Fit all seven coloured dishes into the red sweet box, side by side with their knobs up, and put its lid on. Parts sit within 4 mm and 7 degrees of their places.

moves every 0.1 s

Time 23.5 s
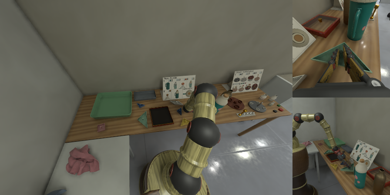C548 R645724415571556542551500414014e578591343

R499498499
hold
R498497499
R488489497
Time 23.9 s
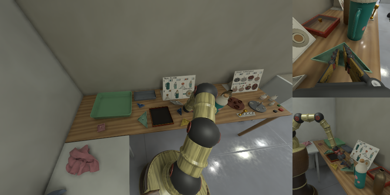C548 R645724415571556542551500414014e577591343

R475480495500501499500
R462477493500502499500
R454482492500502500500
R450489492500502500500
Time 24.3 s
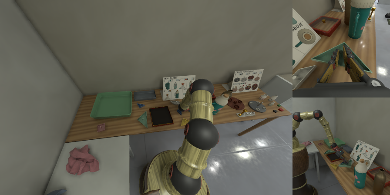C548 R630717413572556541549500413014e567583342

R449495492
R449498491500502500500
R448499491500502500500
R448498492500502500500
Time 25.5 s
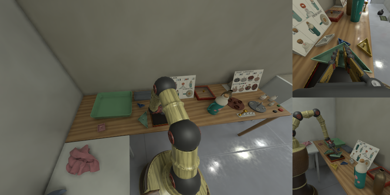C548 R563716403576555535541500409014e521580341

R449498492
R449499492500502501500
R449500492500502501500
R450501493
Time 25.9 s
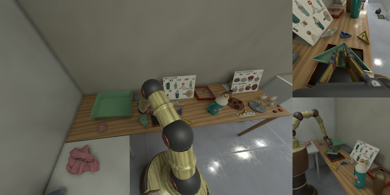C548 R541716399577556532539500408014e506581338

R454504493500501500500
R465509494500501500500
R477514496
R490513498
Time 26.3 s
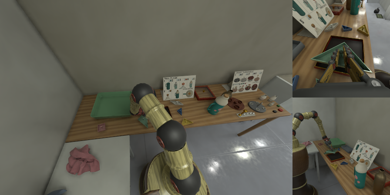C548 R525720397577555531538500407014e496586337

R498509499500500501500
R501504499
hold
hold
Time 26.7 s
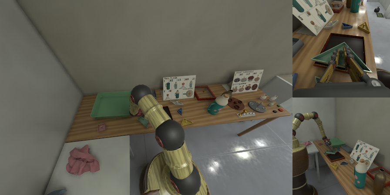C548 R524723397577556531538500407014e494589337

hold
Re496503507
hold
hold
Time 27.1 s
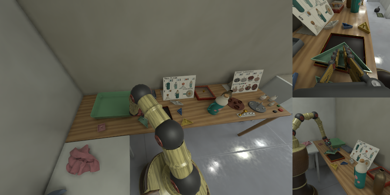C548 R524723397577556531538500407014e494588338

hold
hold
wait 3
R503502501
R504505502
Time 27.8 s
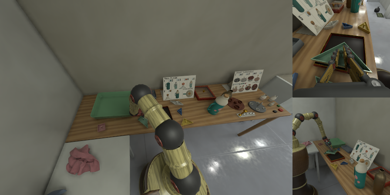C548 R524723398577556531538500407014e494589338

R503508501500499500500
R501509500
R501510499
R500510499
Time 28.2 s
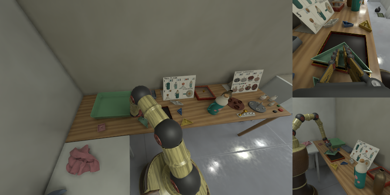C548 R525728398577556532538500408014e493593340

R500510499
R499509499
R499507499
R500505499
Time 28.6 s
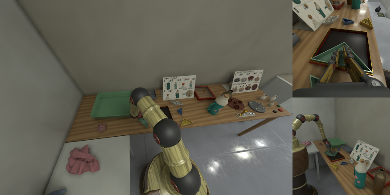C548 R524733398577556532538500408014e492597341

hold
R501499499
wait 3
R501499499500500500514
R501499499500500500511
hold
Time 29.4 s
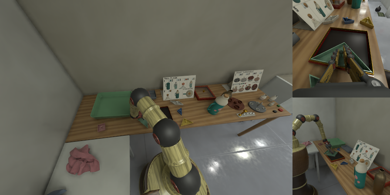C548 R524734398577556532539500408014e492598341

hold
hold
hold
hold
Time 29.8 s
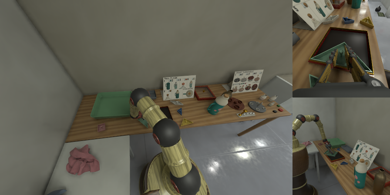C548 R524734398577556532539500408025e492598341

hold
R501495500
R500481499
R496467498500499500500
R482465493500495500500
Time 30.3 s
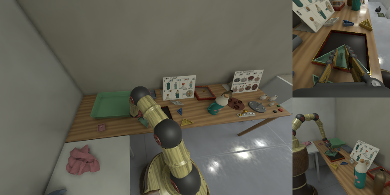C548 R523727397576556533539500408025e493592338

R467472488500491500500
R456484485500488500500
R452493484500487500500
R451498484500487499500
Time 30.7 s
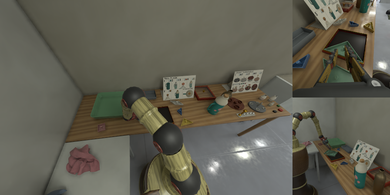C548 R505719392570556545554500416025e484584328

R450499483500486500500
R450499483500485500500
R451498483500484500500
R451499483500484500500
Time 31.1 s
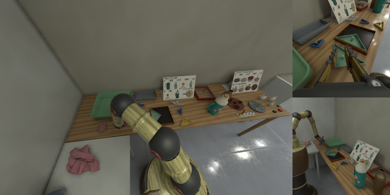C548 R483719385558555560572500430025e474584317

R450498483500483501500
R449498483500483501500
R450498483500483500500
R450499483500483500500
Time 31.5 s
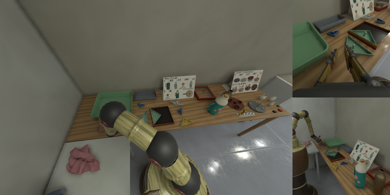C548 R460719378542554573587500451025e467584306

R449498483500483501500
R449498483500483501500
R449498483500483501500
R450498483500483500500
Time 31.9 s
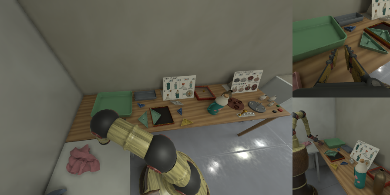C548 R437719370522554581597500474025e461585296

R450498483500483500500
R449498483500483501500
R449498482500484501500
R450498482500485501500
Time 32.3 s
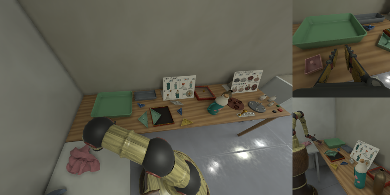C548 R415719363502554584600500498025e457587289

R449498483500486501500
R450498483500486501500
R453498483500487500500
R462498487500491500500
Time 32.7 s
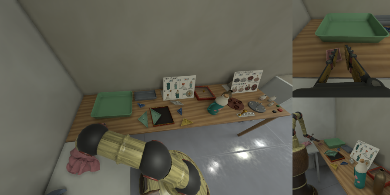C548 R393718355485554583598499518025e454590284

R472498490500494501500
R487501495
R498504499
R502504500
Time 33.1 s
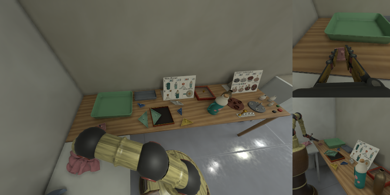C548 R385720353481553582597500523025e452592282

Re494502502
hold
hold
hold
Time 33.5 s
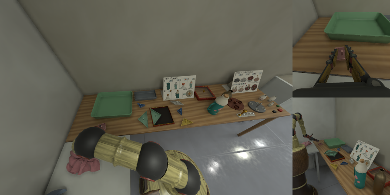C548 R385720353481554582597500523025e451592282

hold
R502498500
R503498500
hold
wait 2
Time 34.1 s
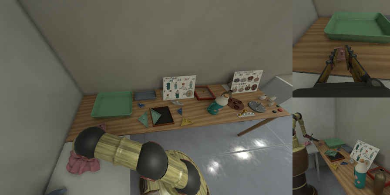C548 R385720353481554582597500523025e451592283

R499507512
R496518524
R497526525
R498527518
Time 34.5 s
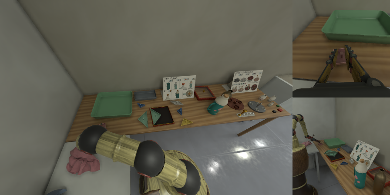C548 R384728361481554582597500523025e449600288

R500521509
R501513503
R501505500
hold
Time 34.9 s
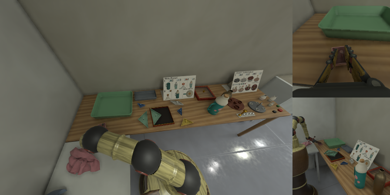C548 R383735363481553582597500523025e448607290

hold
R501498500499500500475
hold
hold
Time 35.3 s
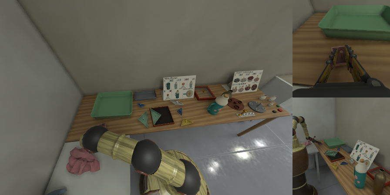C548 R383735364481554582597500523025e448606290

hold
hold
hold
hold
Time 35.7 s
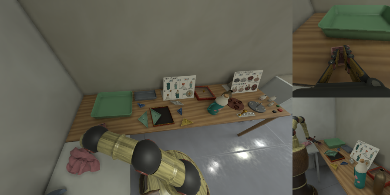C548 R383735363481554582597500523014e448606290

hold
R502496499
R502487499
R501477499
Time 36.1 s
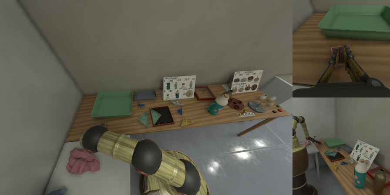C548 R384733363481554582597500523014e448605290

R501472499
R501473500
R501483500
hold
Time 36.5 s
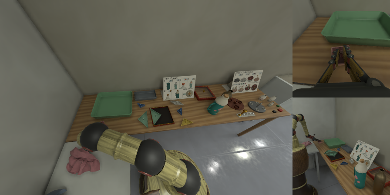C548 R383724363481555582597500523014e450597289

hold
hold
R514486502
R528475505
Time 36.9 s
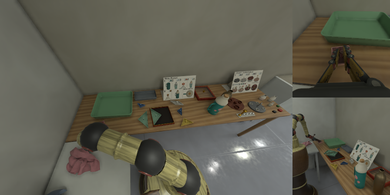C548 R386722364481554582597500523014e453595289

R541471507500502501500
R548473509500504500500
R550476510501506500500
R550479511501508500500
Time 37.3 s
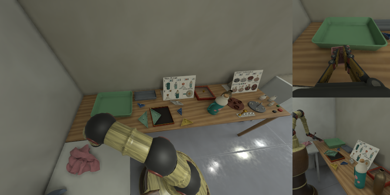C548 R404711368483554582598501519014e462581292

R552482511500509499500
R554484511500510499500
R555488512501510500500
R555492512501510500500
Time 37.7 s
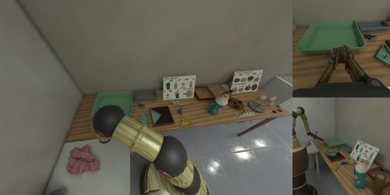C548 R426705373494554584600501506014e471573295

R555495512500511499500
R555497512500511499500
R555498511501511500500
R555497511501511500500
